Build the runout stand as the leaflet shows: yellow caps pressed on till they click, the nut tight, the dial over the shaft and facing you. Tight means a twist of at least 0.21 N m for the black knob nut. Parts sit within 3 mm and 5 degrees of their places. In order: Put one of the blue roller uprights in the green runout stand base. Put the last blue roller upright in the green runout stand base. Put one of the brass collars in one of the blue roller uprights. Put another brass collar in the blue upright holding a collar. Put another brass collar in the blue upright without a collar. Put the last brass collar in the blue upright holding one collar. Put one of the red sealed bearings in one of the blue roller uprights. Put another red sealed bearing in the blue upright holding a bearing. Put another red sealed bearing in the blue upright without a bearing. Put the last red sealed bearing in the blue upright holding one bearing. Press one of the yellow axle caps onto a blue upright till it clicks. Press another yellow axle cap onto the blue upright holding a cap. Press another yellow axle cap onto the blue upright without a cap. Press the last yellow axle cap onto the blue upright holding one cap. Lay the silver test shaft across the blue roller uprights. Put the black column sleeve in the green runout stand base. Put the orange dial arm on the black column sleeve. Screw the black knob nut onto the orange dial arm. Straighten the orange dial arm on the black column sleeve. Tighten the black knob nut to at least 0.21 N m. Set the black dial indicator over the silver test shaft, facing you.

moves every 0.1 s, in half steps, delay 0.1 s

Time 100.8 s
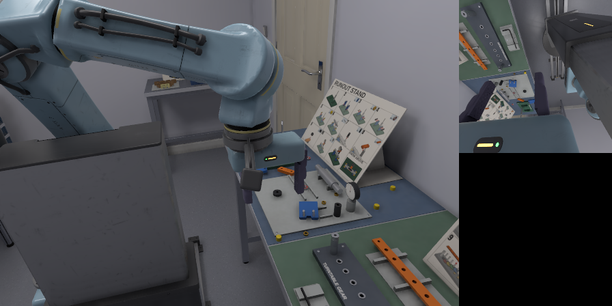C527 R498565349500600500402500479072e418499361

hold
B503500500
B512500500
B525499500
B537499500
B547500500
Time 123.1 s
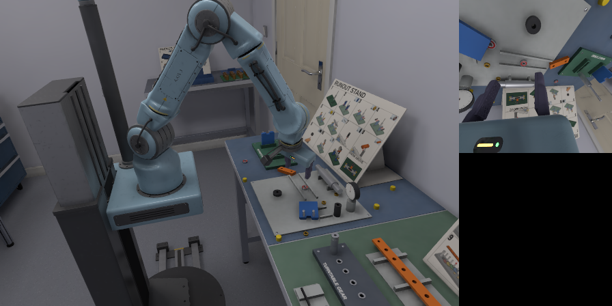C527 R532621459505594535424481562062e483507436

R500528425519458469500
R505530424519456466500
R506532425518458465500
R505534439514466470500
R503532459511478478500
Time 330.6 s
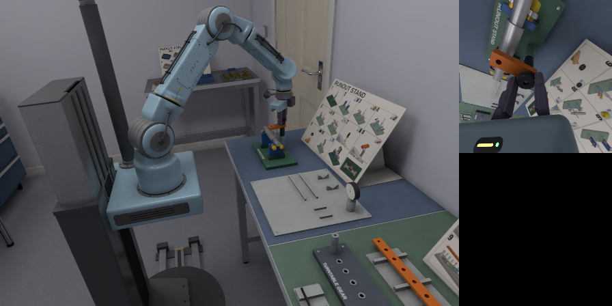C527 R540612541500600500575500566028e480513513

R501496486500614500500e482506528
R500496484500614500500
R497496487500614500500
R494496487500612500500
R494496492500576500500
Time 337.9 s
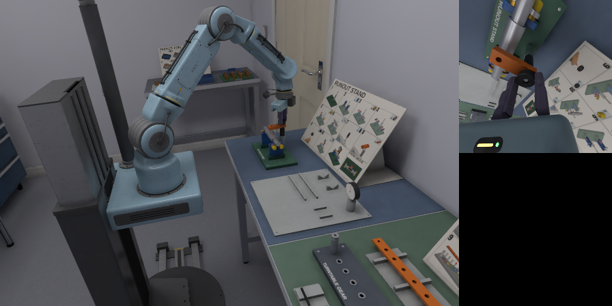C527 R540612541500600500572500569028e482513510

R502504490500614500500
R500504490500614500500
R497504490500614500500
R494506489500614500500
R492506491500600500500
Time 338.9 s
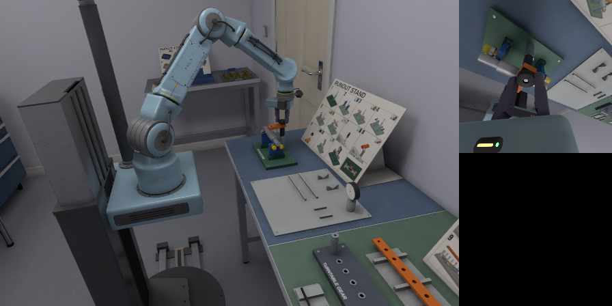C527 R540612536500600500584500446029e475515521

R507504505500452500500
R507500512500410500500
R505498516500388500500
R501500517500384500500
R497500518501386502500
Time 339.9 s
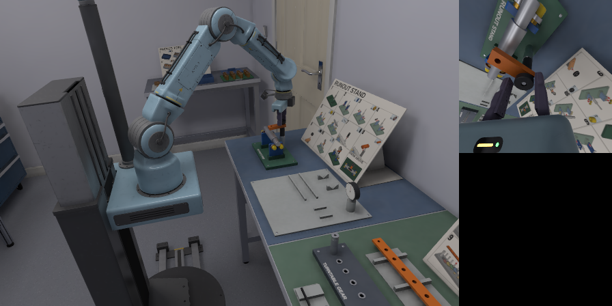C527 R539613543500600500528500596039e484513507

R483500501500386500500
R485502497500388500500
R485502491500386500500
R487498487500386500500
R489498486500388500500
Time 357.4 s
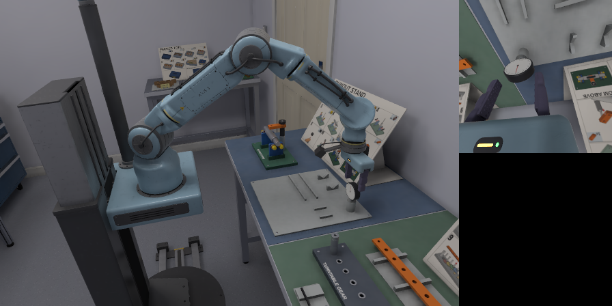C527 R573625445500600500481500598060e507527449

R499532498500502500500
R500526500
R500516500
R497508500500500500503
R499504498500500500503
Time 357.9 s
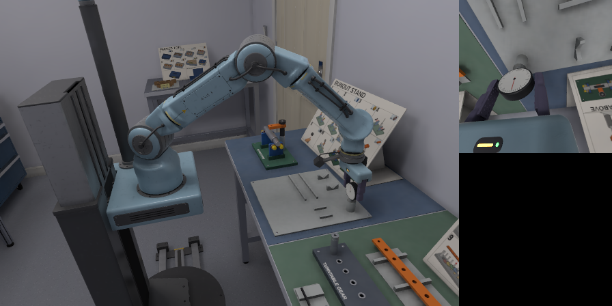C527 R573631445500600501482499598060e508530448

R500500497500500500503
R500500497500500500495
hold
R501500502500500500481
hold
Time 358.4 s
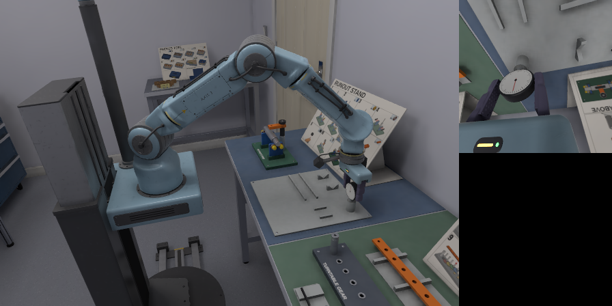C527 R573631444500600501482500598054e508530448

hold
hold
hold
hold
R501494502
R500488503
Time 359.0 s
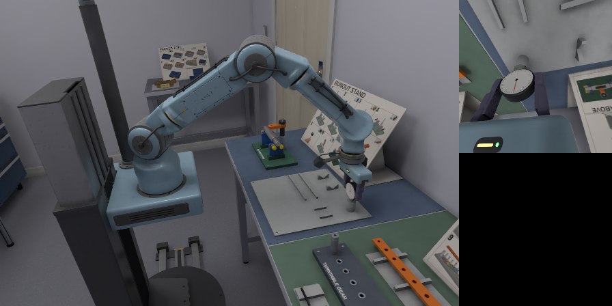C527 R573631444500600500482500598053e508530448

R498476501
R497466503
R495456507
R493452516
R482450541
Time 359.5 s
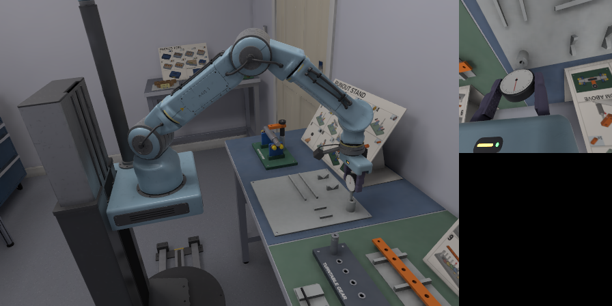C527 R572621446500600501482499598053e505524450

R466450566
R457450590
R454454602
R449464609
R444472608500498500500
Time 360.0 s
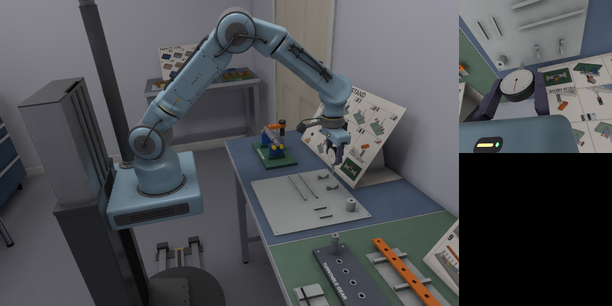C527 R561609470500600500482500598053e494511463

R441476611
R441476611
R443474611
R446472611
R445470612
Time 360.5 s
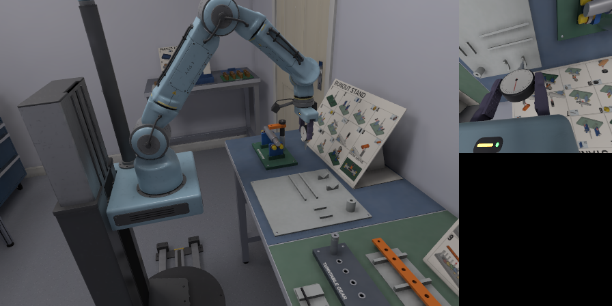C527 R546602500501600501482500598053e484503477

R443472611
R443476611
R444480615
R448482613
R454482605
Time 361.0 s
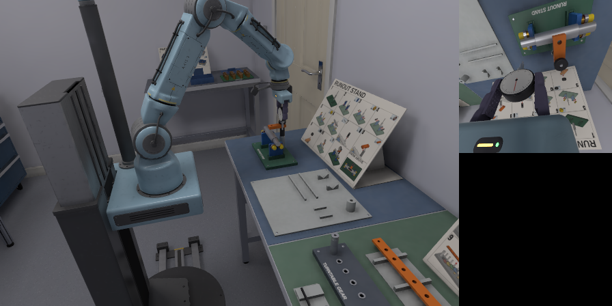C527 R531596531501600500481500598053e475500491

R464494579
R477508550
R489516522
R498516504
hold
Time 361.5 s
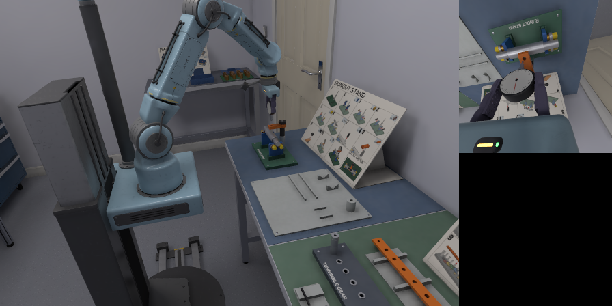C527 R525598543500600501481500598053e474502497

R502502499498500501500
hold
R500500500
hold
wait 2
R498500501502500499500
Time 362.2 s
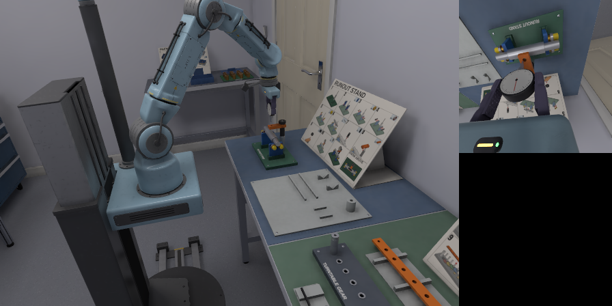C527 R525598543500600500481500598053e475502497

R500502503504500499500
R500504503
R498508501
R498510501
R498510501
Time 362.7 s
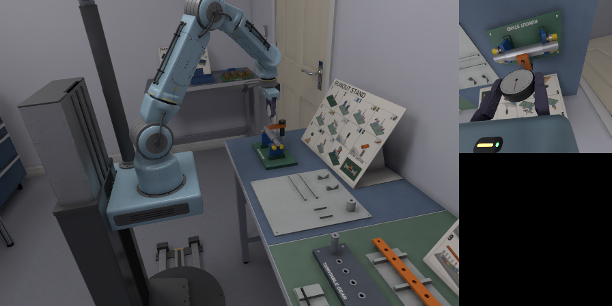C527 R525600543500600502481498598053e475502497

R500510500
R500510500
R502508499
R500508500
R498510501
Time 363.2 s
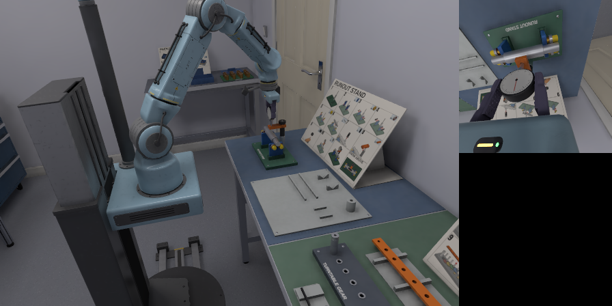C527 R525603543500600502481498598053e476503498

R498510501e510504497
R498510501e512504495
R498510501e507504499
R498510501501500502500e504504502
R498510501
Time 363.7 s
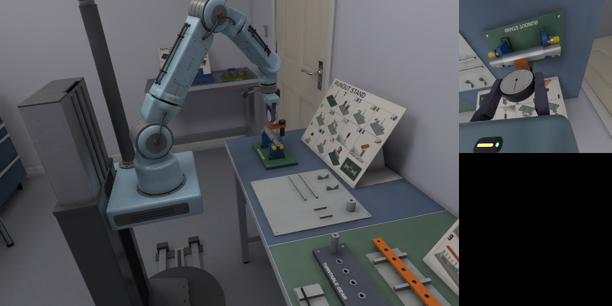C527 R525605543501600502481498598053e478504498

R498510501
R500510500
R500506500
hold
hold
R498502501500500500515
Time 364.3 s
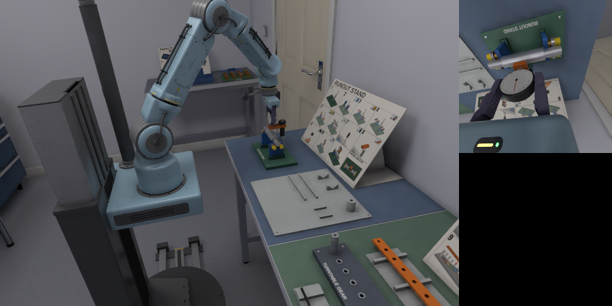C527 R525607543500600502481498598053e479505498

R500502500500500500506
hold
hold
R500500503
R499500506
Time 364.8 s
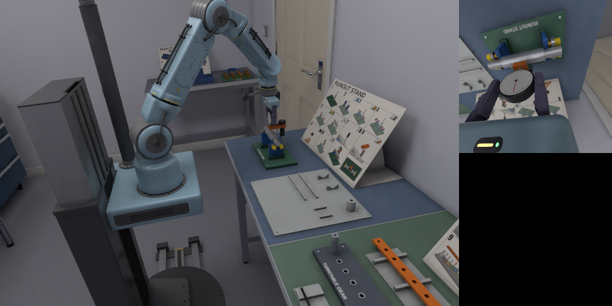C527 R525608543500600502481498598059e479505498

R499498506
R500494503
R500484500
R500472500
R499460498
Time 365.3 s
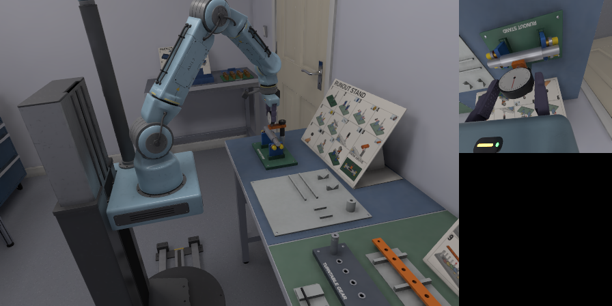C527 R525604544500600502481498598059e478504498

R493452498
R479444496
R462436495
R444430492
R430428490
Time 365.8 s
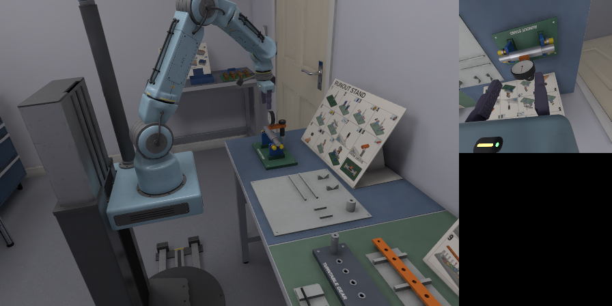C527 R517588543500600502481498598059e466496492

R437440489501500502513
R460462492
R482482494
hold
hold
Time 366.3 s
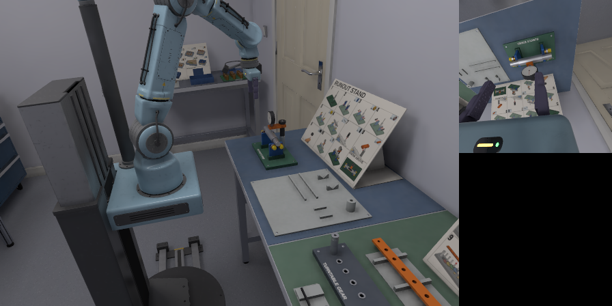C527 R507579541500600503481497598072e457491487

hold
hold
hold
hold
hold
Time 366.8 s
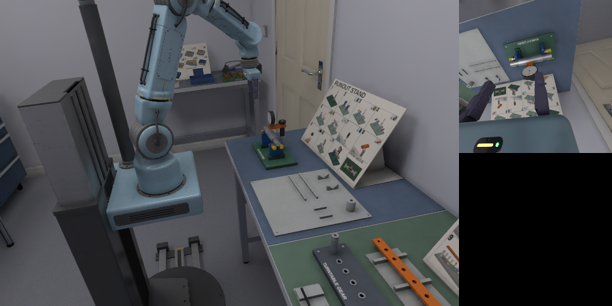C527 R508579541500600503481497598072e457491488

hold
hold
hold
hold
hold
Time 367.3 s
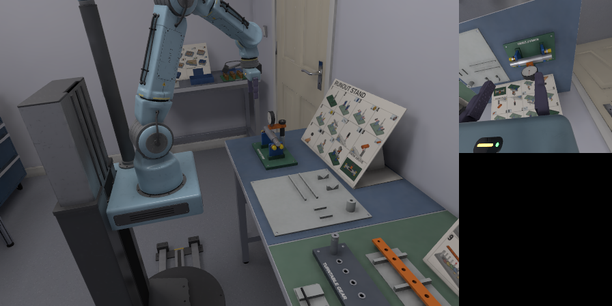C527 R508579541500600503481497598072e457491488

done
